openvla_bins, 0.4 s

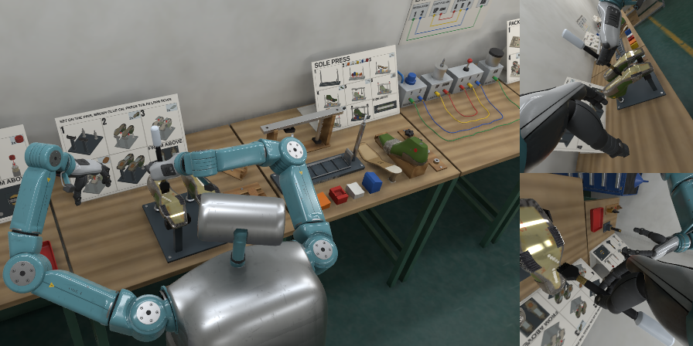R -293 -23 1588, -26 -22 94, -93 31 -19, 8, tips 17 34 124, 21 59 126, 4 55 126. L -470 52 1509, -9 71 70, -62 51 -60, 85, tips 15 3 125, 21 -97 125, 4 -97 125. Base. Camera 1433, 9 -71 -70

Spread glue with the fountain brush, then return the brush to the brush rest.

142 147 112 120 131 121 0 128 128 128 128 128 128 128 128 128 128 128 128 128 128 128 226 128 128 128 128 128 128 128 128 128 128 128 128
